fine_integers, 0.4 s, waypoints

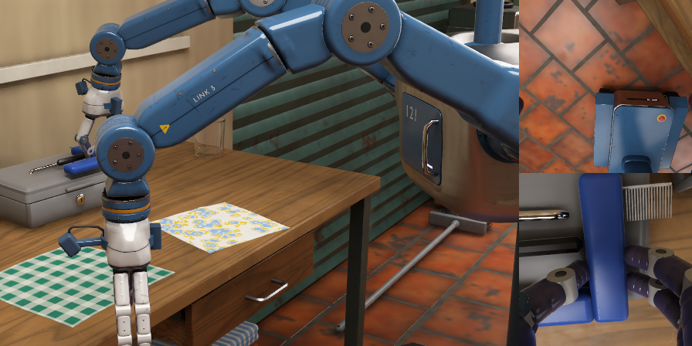R 673 -484 106, 13 -17 -98, -77 -63 1, 24, tips 0 -19 145, 12 21 147, -12 22 146. L 660 225 70, 0 0 -100, 0 -100 0, 126, tips 0 75 145, 12 -74 147, -12 -74 147. Camera 717 1200 567, -21 -93 -29, -98 22 1
67269,-48404,10603,27367,-12973,2933,2379,0,-1932,14506,1151,2107,14686,-1152,2207,14561,66018,22484,6991,-31404,-13,-2,12610,0,7515,14544,1152,-7409,14653,-1152,-7409,14653

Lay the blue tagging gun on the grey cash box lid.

67205,-48435,9764,27365,-12980,2948,912,0,560,13310,1152,-493,13586,-1151,507,14061,66019,22524,7011,-31408,-13,-37,12610,0,7515,14544,1151,-7409,14652,-1152,-7409,14653
